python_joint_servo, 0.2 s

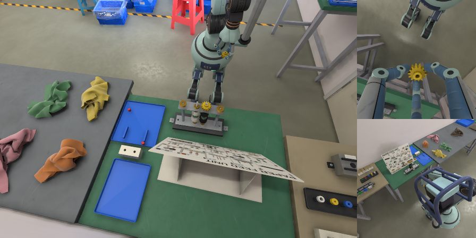R joints -15 -25 125 -4 66 -73, 278 58 880, 0 0 -100, 3 100 0, 34, tips 0 -24 146, 23 13 147, -22 13 146. Torso joints 21. Base. Camera 1026 -30 1484, -46 -11 -88, -19 98 -3
arm.servo_j([-0.255, -0.430, 2.179, -0.062, 1.156, -1.270])
arm.gripper.move(0.034)
arm.move_thumb(0.000, -0.024, 0.146)
arm.move_index(0.023, 0.013, 0.147)
arm.move_middle(-0.022, 0.013, 0.146)
torso.move(0.021)
base.move(0.000, 0.000, 0.000)

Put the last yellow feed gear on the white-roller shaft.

arm.servo_j([-0.255, -0.423, 2.162, -0.064, 1.168, -1.273])
arm.gripper.move(0.019)
arm.move_thumb(0.000, -0.016, 0.143)
arm.move_index(0.011, 0.007, 0.143)
arm.move_middle(-0.010, 0.006, 0.140)
torso.move(0.044)
